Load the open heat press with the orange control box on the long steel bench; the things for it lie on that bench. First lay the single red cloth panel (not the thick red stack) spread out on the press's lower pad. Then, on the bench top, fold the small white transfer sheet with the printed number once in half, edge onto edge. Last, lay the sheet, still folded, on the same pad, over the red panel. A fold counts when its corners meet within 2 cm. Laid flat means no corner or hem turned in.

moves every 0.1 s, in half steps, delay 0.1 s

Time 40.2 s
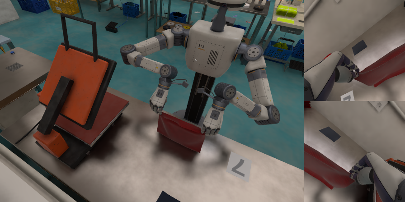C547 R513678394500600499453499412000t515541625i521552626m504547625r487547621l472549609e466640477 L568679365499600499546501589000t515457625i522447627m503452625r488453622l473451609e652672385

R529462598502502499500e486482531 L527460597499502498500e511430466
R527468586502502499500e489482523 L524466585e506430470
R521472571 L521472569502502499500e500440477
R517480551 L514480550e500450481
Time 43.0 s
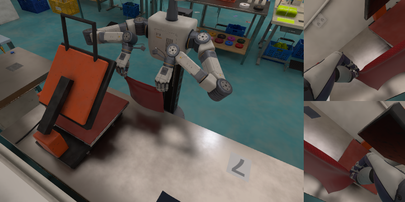C547 R456667461500600500451500413000t515541624i521552626m504547625r487547621l472549609e396635523 L509666430500600500549500587000t515457625i522447627m503452625r488453622l473451609e587651413

B501429500
B501433499
B501437499
B500443499
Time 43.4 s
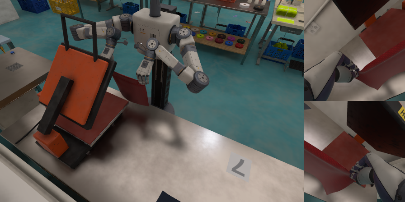C547 R430666475500600500451500413000t515541624i521552626m504547625r487547621l472549609e370635537 L483666445500600500549500587000t515457625i522447627m503452625r488453622l473451609e561651427

B500449500
B501455500
B501462500
B500469499
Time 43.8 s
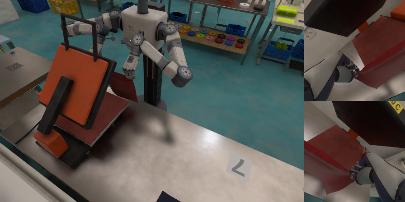C547 R411666487500600500451500413000t515541624i521552626m504547625r487547621l472549609e351635548 L464666456500600500549500587000t515457625i522447627m503452625r488453622l473451609e542651437

B500478499
B500486500
hold
hold
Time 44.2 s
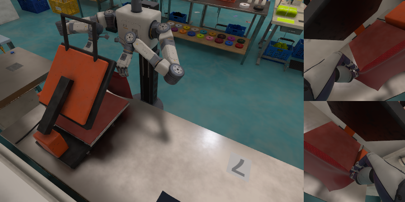C547 R401666492500600500451500413000t515541624i521552626m504547625r487547621l472549609e342635553 L455666461500600500549500587000t515457625i522447627m503452625r488453622l473451609e533651442

hold
hold
hold
hold
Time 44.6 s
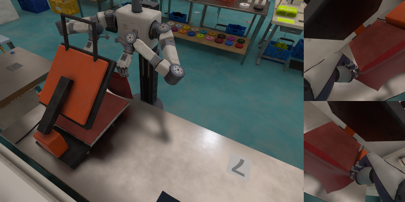C547 R402666491500600500451500413000t515541624i521552626m504547625r487547621l472549609e342635553 L456666460500600500549500587000t515457625i522447627m503452625r488453622l473451609e533651442

hold
hold
hold
hold
